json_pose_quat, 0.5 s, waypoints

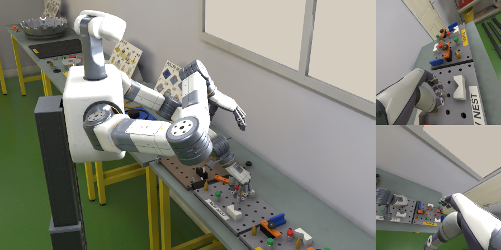R 461 -151 454, 0 0 -100, 100 0 0, 96, tips 15 -12 123, 21 106 124, 4 106 125, -13 107 122, -28 104 102. L 567 -17 62, 1 -2 -100, -77 63 -2, 14, tips 15 -32 124, 23 -63 125, 6 -61 125, -10 -43 56, -22 -42 51. Base. Camera 133 -1459 1126, 14 88 -44, 99 -16 -1
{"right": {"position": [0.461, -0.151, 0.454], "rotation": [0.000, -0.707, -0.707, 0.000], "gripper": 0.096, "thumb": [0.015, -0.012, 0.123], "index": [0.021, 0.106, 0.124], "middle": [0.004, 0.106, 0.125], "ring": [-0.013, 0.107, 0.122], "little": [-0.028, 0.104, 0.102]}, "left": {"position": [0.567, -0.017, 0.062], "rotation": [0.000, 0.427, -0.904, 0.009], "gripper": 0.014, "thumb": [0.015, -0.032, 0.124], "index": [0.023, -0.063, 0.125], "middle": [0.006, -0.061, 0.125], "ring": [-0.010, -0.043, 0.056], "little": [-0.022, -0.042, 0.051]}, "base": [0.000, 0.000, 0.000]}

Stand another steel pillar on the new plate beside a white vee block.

{"right": {"position": [0.460, -0.150, 0.454]}, "left": {"position": [0.572, -0.021, 0.045], "rotation": [-0.006, 0.434, -0.901, 0.012], "gripper": 0.000, "thumb": [0.015, -0.044, 0.121], "index": [0.022, -0.056, 0.123], "middle": [0.006, -0.055, 0.123], "ring": [-0.010, -0.043, 0.055]}}
